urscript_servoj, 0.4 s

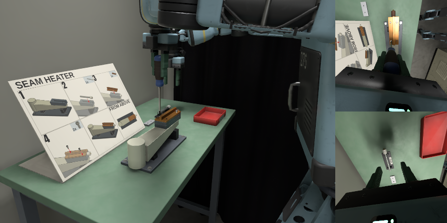R joints 103 36 -111 60 -77 78 -62, 579 -338 1010, -1 0 -100, -99 10 1, 52. L joints 102 6 -87 70 -87 95 -48, 499 -6 1114, 1 0 -100, -93 37 -2, 29. Torso joints 518. Base. Camera 206 681 1239, 34 -88 -33, -93 -36 1
servoj([1.7984, 0.6236, -1.9331, 1.0469, -1.3388, 1.3594, -1.0843]) # right
rq_move(134) # right
servoj([1.7887, 0.1064, -1.5136, 1.2206, -1.5190, 1.6547, -0.8339]) # left
rq_move(187) # left
set_torso([0.518])
set_base([0.000, 0.000, 0.0000])

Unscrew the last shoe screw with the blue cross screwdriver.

servoj([1.7830, 0.0911, -1.5030, 1.1959, -1.5322, 1.6688, -1.7524]) # left
rq_move(255) # left
